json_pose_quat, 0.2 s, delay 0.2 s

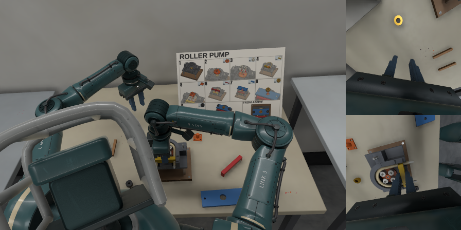R 361 22 112, 1 0 -100, -96 -26 -1, 12. L 586 208 111, 0 0 -100, -87 49 0, 32. Base. Camera -113 -195 814, 67 25 -70, 27 -96 -7
{"right": {"position": [0.361, 0.022, 0.112], "rotation": [0.003, -0.794, 0.607, -0.005], "gripper": 0.012}, "left": {"position": [0.586, 0.208, 0.111], "rotation": [0.001, 0.507, -0.862, 0.001], "gripper": 0.032}, "base": [0.000, 0.000, 0.000]}

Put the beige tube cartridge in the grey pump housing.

{"right": {"position": [0.361, 0.022, 0.105], "gripper": 0.000}}
